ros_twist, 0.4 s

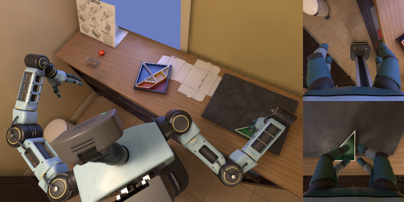R -105 -609 69, 0 0 -100, -89 -46 -1, 16, tips 18 -16 131, 19 16 131, -19 16 131, -19 -16 131. L 559 149 269, 0 0 -100, 0 -100 0, 112, tips 19 66 131, 19 -66 131, -19 -66 131, -19 66 131. Base. Camera -87 -140 963, 43 -8 -90, -47 -87 -15

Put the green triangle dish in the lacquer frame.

right_twist: {linear: {x: -0.008, y: 0.002, z: -0.006}, angular: {x: 0.00, y: 0.00, z: 0.01}}
right_gripper: {position: 0.016}
right_thumb: {thumb_x: 0.000, thumb_y: 0.000, thumb_z: 0.000}
right_index: {index_x: 0.000, index_y: 0.000, index_z: 0.000}
right_middle: {middle_x: 0.000, middle_y: 0.000, middle_z: 0.000}
right_ring: {ring_x: 0.000, ring_y: 0.000, ring_z: 0.000}
left_twist: {linear: {x: 0.000, y: 0.000, z: 0.000}, angular: {x: 0.00, y: 0.00, z: 0.00}}
left_gripper: {position: 0.112}
left_thumb: {thumb_x: 0.000, thumb_y: 0.000, thumb_z: 0.000}
left_index: {index_x: 0.000, index_y: 0.000, index_z: 0.000}
left_middle: {middle_x: 0.000, middle_y: 0.000, middle_z: 0.000}
left_ring: {ring_x: 0.000, ring_y: 0.000, ring_z: 0.000}
cmd_vel: {linear: {x: 0.000, y: 0.000}, angular: {z: 0.000}}
